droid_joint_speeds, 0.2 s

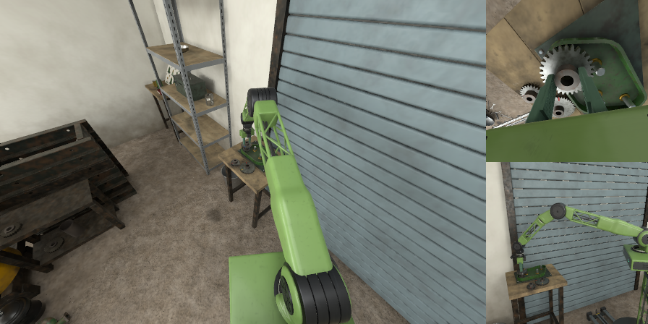R joints -4 70 66 0 45 -16, 1079 63 97, 0 0 -100, 34 -94 0, 39. Torso joints 855. Base. Head -5 46. Camera 21 188 977, 69 -6 -72, -9 -100 0

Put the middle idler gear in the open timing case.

[0.11, -0.02, 0.05, 0.06, -0.04, 1.27, 1.00, 0.000, 0.000, 0.000, 0.00, 0.00, 0.00]
